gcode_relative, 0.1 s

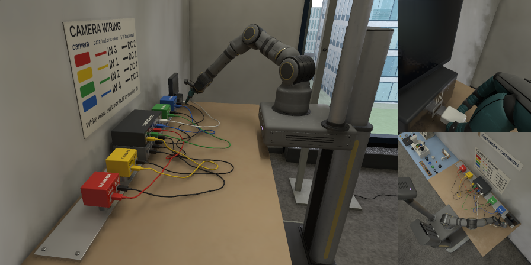R 549 -367 37, 51 -2 -86, 5 -100 5, 8, tips 14 24 104, 13 52 105, 5 37 52. Base. Camera 291 1075 495, 12 -91 -41, -99 -13 1

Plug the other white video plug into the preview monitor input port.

G91 G1 X0.1 Y-0.6 Z-0.5 A-0.5 B-0.1 C0.0 S0.0
